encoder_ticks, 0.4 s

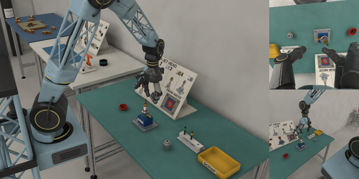R joints 20 21 35 120 -17 44 -63, 587 95 1020, 0 0 -100, 1 100 0, 52, tips 0 -38 175, 30 119 162, 0 37 178, -30 124 157. Torso joints 506. Camera -50 -953 1734, 40 78 -48, 89 -46 0
2270,2286,2448,3412,1849,2551,1329,52,0,-38,175,30,119,162,0,37,178,-30,124,157,506

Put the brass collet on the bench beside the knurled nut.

2193,2325,2435,3407,1819,2524,1415,52,0,-39,176,30,124,157,0,36,178,-30,124,158,506
